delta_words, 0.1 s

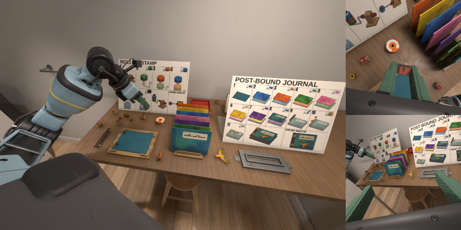R 366 143 -87, -32 28 90, 94 21 27, 110. L -116 288 420, 42 86 28, 54 0 -84, 23. Base. Head 30 40. Camera 462, 0 64 77, 100 0 0

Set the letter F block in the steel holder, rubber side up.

R right 0 tipaway 0 L right 59 up 3 near 21 cw 5 close 23 B500500500 E500500
